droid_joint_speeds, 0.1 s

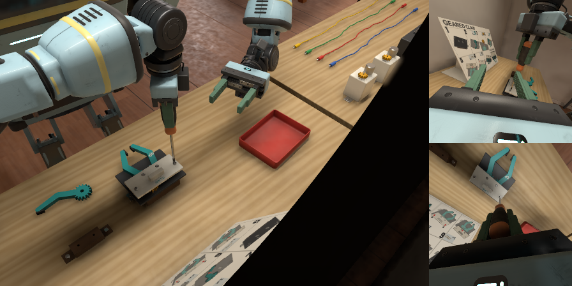R joints 126 -6 -87 91 -81 91 -139, 373 123 210, 0 0 -100, -84 54 0, 29. L joints -8 116 -15 125 -125 -57 12, 396 261 197, 42 -91 0, -91 -42 -1, 60. Torso joints 403. Base. Camera 838 -115 688, -53 42 -74, 60 80 2

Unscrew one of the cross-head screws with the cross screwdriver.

[0.07, -0.02, -0.06, -0.03, 0.07, -0.06, 1.93, 1.00, 0.00, 0.00, 0.00, 0.00, 0.00, 0.00, 0.00, 0.45, 0.001, 0.000, 0.000, 0.00]
